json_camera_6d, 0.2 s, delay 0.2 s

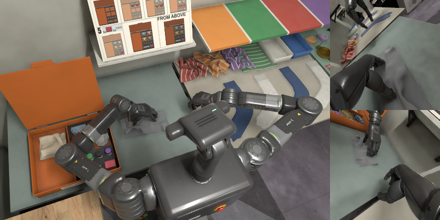R 155 0 1176, -13 48 87, -86 -50 15, 28, tips 15 17 125, 15 76 125, 6 43 74, -10 40 66, -21 40 59. L -106 60 1222, -6 50 86, -96 21 -18, 96, tips 15 10 124, 21 -102 125, 4 -104 126, -13 -105 122, -28 -103 103. Base. Camera 1901, 7 -51 -86
{"right": {"position": [0.155, 0.000, 1.176], "rotation": [-0.501, 0.725, -0.473, -0.856, -0.497, 0.145], "gripper": 0.028, "thumb": [0.015, 0.017, 0.125], "index": [0.015, 0.076, 0.125], "middle": [0.006, 0.043, 0.074], "ring": [-0.010, 0.040, 0.066], "little": [-0.021, 0.040, 0.059]}, "left": {"position": [-0.106, 0.060, 1.222], "rotation": [0.272, 0.839, -0.472, -0.961, 0.208, -0.185], "gripper": 0.096, "thumb": [0.015, 0.010, 0.124], "index": [0.021, -0.102, 0.125], "middle": [0.004, -0.104, 0.126], "ring": [-0.013, -0.105, 0.122], "little": [-0.028, -0.103, 0.103]}, "base": [0.000, 0.000, 0.000]}

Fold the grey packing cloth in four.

{"right": {"position": [0.155, 0.000, 1.176], "rotation": [-0.501, 0.725, -0.472, -0.856, -0.497, 0.145], "gripper": 0.027, "thumb": [0.015, 0.018, 0.124], "index": [0.015, 0.076, 0.125], "middle": [0.006, 0.044, 0.074], "ring": [-0.010, 0.041, 0.065], "little": [-0.021, 0.040, 0.059]}, "left": {"position": [-0.106, 0.063, 1.226], "rotation": [0.272, 0.839, -0.471, -0.961, 0.208, -0.184], "gripper": 0.096, "thumb": [0.015, 0.010, 0.124], "index": [0.021, -0.104, 0.125], "middle": [0.004, -0.104, 0.126], "ring": [-0.013, -0.104, 0.122], "little": [-0.028, -0.104, 0.102]}, "base": [0.000, 0.000, 0.000]}
